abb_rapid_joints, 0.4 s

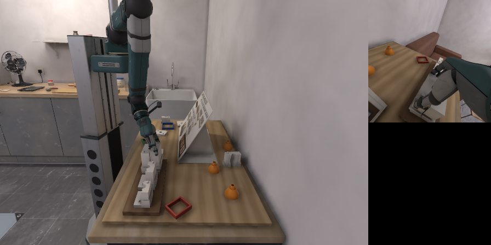R joints 47 73 128 -65 36, 350 -265 132, 40 9 -91, 26 -97 1, 56, tips 16 -2 124, 15 95 127, 7 45 63. Torso joints 960. Base. Camera 626 -952 528, -21 91 -36, 97 24 2
MoveAbsJ [47.1,72.7,128.2,-64.8,35.9], vmax, fine, tool0;
g_MoveTo 56.4;
Set_thumb [15.9,-1.6,124.3];
Set_index [14.7,94.7,126.7];
Set_middle [6.5,44.9,63.2];
Set_torso [960.1];
Set_base [0.0,0.0,0.0];

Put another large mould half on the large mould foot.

MoveAbsJ [47.4,74.0,127.2,-65.0,35.8], vmax, fine, tool0;
g_MoveTo 41.1;
Set_thumb [16.3,24.4,124.3];
Set_index [15.1,80.6,127.8];
Set_middle [6.5,44.9,63.1];
